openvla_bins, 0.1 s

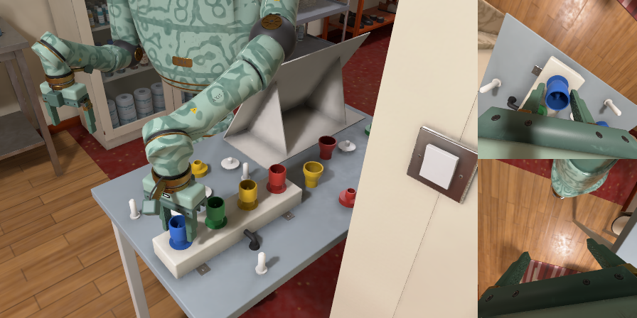R -450 -95 1125, 1 80 60, 94 20 -29, 110. L -117 138 812, 1 80 59, -86 -29 41, 49. Base. Camera 675, -1 -80 -60

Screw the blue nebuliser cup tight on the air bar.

128 128 128 128 128 128 255 128 128 128 128 94 103 112 128 128 128
